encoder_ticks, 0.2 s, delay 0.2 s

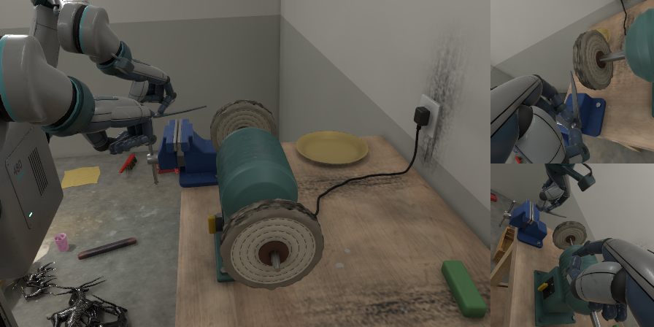R joints 153 88 76 130 -24 -89 21, 340 -164 1165, 13 16 -98, 50 84 21, 0, tips 33 78 95, 29 110 115, 5 29 74, -8 26 68, -19 29 65. L joints 165 34 64 126 -20 -122 154, 357 104 1121, -2 5 -100, -74 -67 -2, 0, tips 19 -34 105, 18 -60 105, 6 -29 74, -8 -29 64, -17 -31 57. Torso joints 745. Camera 451 -680 1444, 9 86 -50, 99 -12 -3
3786,3046,2911,3528,1779,1040,2285,0,33,78,95,29,110,115,5,29,74,-8,26,68,-19,29,65,3931,2435,2773,3478,1815,665,3802,0,19,-34,105,18,-60,105,6,-29,74,-8,-29,64,-17,-31,57,745

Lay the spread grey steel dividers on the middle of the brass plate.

3786,3046,2911,3526,1780,1039,2284,0,33,78,94,29,110,115,5,29,74,-9,26,69,-18,29,65,3889,2606,2759,3484,1754,543,3754,0,19,-40,100,21,-49,98,6,-29,73,-8,-29,63,-16,-31,58,745
